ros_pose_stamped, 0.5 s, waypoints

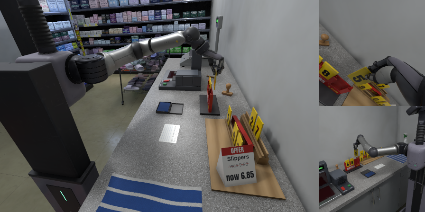R 277 -646 223, -1 -11 -99, -5 -99 11, 0, tips 13 36 105, 21 46 105, 6 46 106, -8 36 47. Base. Camera -490 -554 484, 84 21 -50, 20 -98 -6
pose: {position: {x: 0.2770, y: -0.6464, z: 0.2228}, orientation: {x: 0.998, y: -0.024, z: -0.003, w: 0.054}}
gripper: {position: 0.0000}
thumb: {thumb_x: 0.0129, thumb_y: 0.0359, thumb_z: 0.1051}
index: {index_x: 0.0211, index_y: 0.0459, index_z: 0.1050}
middle: {middle_x: 0.0059, middle_y: 0.0461, middle_z: 0.1060}
ring: {ring_x: -0.0084, ring_y: 0.0358, ring_z: 0.0471}
base: {forward: 0.0000, left: 0.0000, turn_left: 0.000}

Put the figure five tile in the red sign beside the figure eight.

pose: {position: {x: 0.2951, y: -0.6394, z: 0.2156}, orientation: {x: 0.998, y: -0.027, z: -0.001, w: 0.048}}
thumb: {thumb_x: 0.0185, thumb_y: 0.0746, thumb_z: 0.0811}
index: {index_x: 0.0157, index_y: 0.0283, index_z: 0.0956}
middle: {middle_x: 0.0030, middle_y: 0.0257, middle_z: 0.0930}
ring: {ring_x: -0.0084, ring_y: 0.0355, ring_z: 0.0471}
